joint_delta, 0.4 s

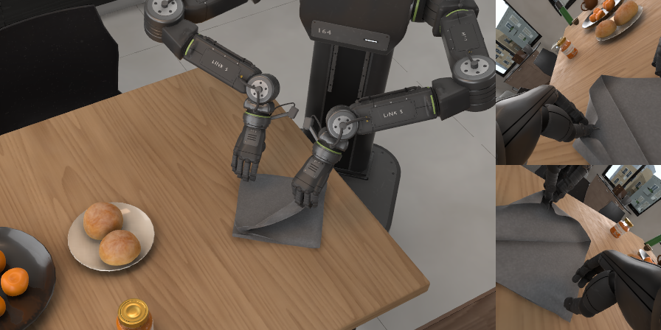R joints 86 49 -103 123 41 -72 86, 492 -143 38, 0 0 -100, 100 -1 0, 25, tips 13 21 105, 18 58 105, 3 58 105, -10 58 102, -23 60 92. L joints 98 21 -108 93 60 -51 63, 581 -12 84, 4 -1 -100, -91 40 -4, 0, tips 12 -32 105, 17 -42 105, 4 -41 106, -11 -38 102, -23 -40 92. Torso joints 592. Camera 1754 118 1490, -65 -14 -74, -26 97 4

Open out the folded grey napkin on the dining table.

R472494490485466514511501t500500500i500500500m500500500r500500500l500501500 Lt502485495i499510497m500504498r500500500
